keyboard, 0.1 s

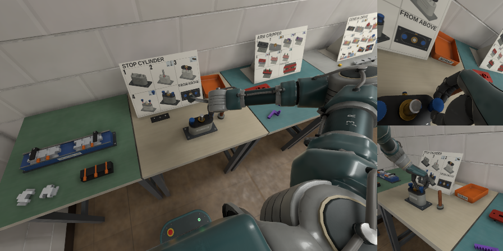R 110 552 457, 0 100 0, 22 0 98, 19, tips 14 29 124, 24 63 125, 7 63 125, -10 43 56, -22 42 51. Base. Head -20 55. Camera 672, 0 82 57, 100 0 0

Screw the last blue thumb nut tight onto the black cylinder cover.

> e11 x15
